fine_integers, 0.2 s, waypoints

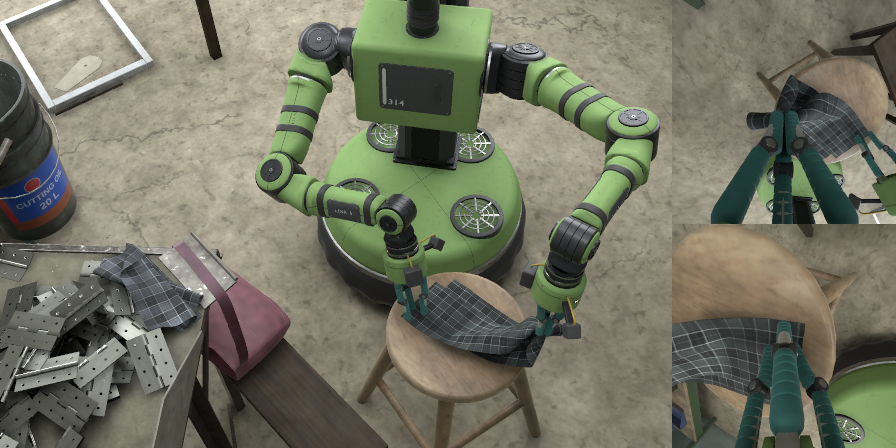R 520 69 467, 36 22 -91, 5 -97 -22, 27. L 587 317 598, 18 -5 -98, 68 -71 17, 4. Camera 1305 186 1872, -56 -19 -81, -23 97 -7
52029,6860,46722,-28624,-79,-5363,2692,58716,31674,59833,27926,11312,2289,355

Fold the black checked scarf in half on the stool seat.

51133,7463,46621,-28621,-86,-5345,2659,58729,31675,59834,27928,11309,2290,19
